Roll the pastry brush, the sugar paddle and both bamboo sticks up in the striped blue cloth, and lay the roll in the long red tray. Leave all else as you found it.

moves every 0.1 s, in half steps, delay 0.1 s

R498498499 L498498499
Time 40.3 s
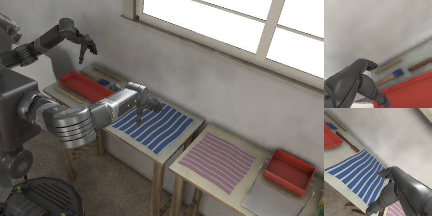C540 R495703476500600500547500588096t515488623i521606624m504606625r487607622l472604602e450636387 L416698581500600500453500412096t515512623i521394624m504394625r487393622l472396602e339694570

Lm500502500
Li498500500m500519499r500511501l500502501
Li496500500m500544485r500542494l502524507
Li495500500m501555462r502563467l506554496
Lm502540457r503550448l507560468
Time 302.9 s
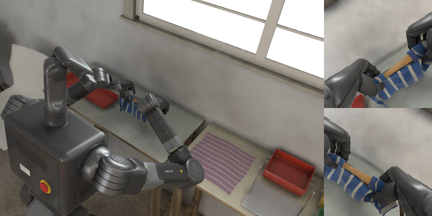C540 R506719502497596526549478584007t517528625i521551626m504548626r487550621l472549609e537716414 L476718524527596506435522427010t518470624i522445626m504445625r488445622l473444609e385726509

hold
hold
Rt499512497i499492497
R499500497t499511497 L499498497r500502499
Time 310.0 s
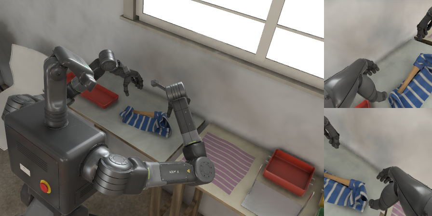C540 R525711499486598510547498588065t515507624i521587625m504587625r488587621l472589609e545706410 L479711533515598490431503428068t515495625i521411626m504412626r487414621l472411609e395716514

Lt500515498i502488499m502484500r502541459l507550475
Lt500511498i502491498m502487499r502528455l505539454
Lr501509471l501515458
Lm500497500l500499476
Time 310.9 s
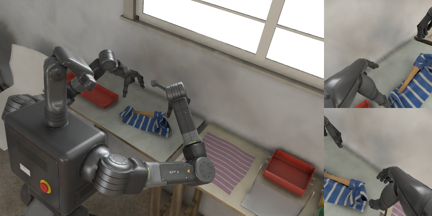C540 R526711498486598510547498588066t515507624i521587626m504587625r488587621l472589609e545706410 L479711533515598490431503428096t515512623i523399626m506393625r490460569l479461561e395716514

Rt500484498i502515498m502516500r502459459l508450476
Rt500489498i502509498m502513499r502472455l506461454
Ri501506499m501507499r501491471l502484459 Lr500499499
Rl499500476
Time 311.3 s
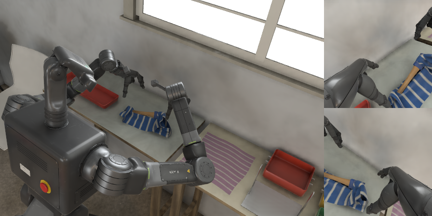C540 R526711498486598510547498588096t515490623i523604625m506604626r489541581l479539585e545706410 L479711533515598490431503428096t515512623i523399626m506393625r490460567l479461560e395716514

Rr500500497l500501494
Rr501500498l501500498
Rr501500498l501500498
Rr500500498
Rt500508501i500494501m500497500r500501497l500501498 Lt500497501i500500499m500503500
R494496503496500498500t500513501i500488501m500491500 L498500495498496499500t500492502i500506500m500509500
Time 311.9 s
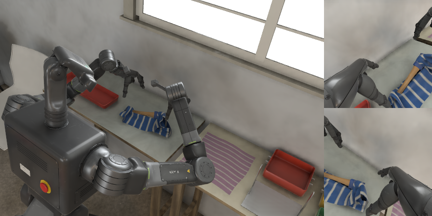C540 R526711498486598510547498588096t515488623i524606624m506606625r490539568l479538560e545706410 L479711533515598490431503428096t515512623i523399626m506393625r490460566l479461560e395716514

R488496510492498498500t500516501i500486501m500488500 L498502490497494496500t500489502i500508500m500512500
R478496520483496498500t500514500i500488500m500488500 L499506481495488493500t500488501i500507499m500512500
R472498528476494499500t500513500i500488500m500488500 L497508476493484492500t500490500i500508499m500512500
R465494536471494498500t500513500i500489500m500488500 L498510470491482491500t500492499i500509499m500512500e495522488
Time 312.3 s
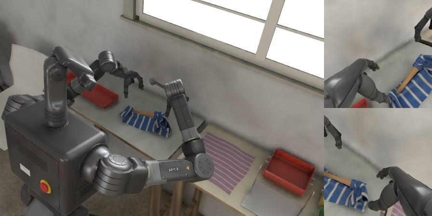C540 R524711500487599504546503589073t515505624i524590625m506594625r490540566l479539559e543704414 L479712531517598489434503425080t515501625i523408626m506406625r490460566l479461560e395718513

R463494539470494497500t500507500i500489500m500488500 L499510468492480489500t500492500i500511500m500512500
R463494539470492497500t500504500i500495500m500489500 L497514467492480489500t500491500i500512500m500512500
R464496538470492497500t500503500i500496500m500495500 L497514467492480489500t500490500i500512500m500512500
R465498536470492497500t500499500i500499500m500501500e457444568 L501518469494482490500t500491500i500505500m500505500
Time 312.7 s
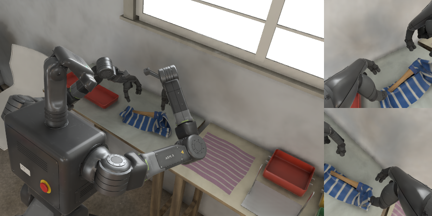C540 R517710507488598483542520588048t515516624i524577625m506579625r490540566l479539559e537696429 L479715525526596486445503417055t515490625i523420626m506421626r490460566l479461560e395722510

R464502533471494496500t500504500i500496500m500499500r500500499l500500499e459438560 L506522472495484493500t500491500i500505500m500505500
R470512523480496496500t500501500i500499500m500498500r499500500l500500501e474456536 L510530481496490495500t500499500i500502500r500500499
R473526508t500503500i500498500l500499500e488480514 L514534487t501495499i500506499m500506499r500500498l500500498
R483530498t500500501i500501500l500500501e502498496 L511530492t500496500i500501500m500501500r500500499l500501500
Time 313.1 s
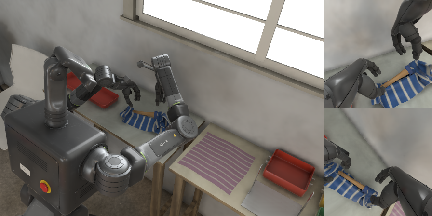C540 R510711513492593464539536585042t515518624i524575625m506577625r490540566l479539559e529686440 L481719520533593486454502411037t515480625i523428625m506429626r490460566l479461560e395728506

R488524493t500499500e506502494 L508518493t500495499i500501500m500501499
R494514494t500499500e504504497 L504510493t500499500i500499500m500498500r500500501
hold
R499498497500500500500
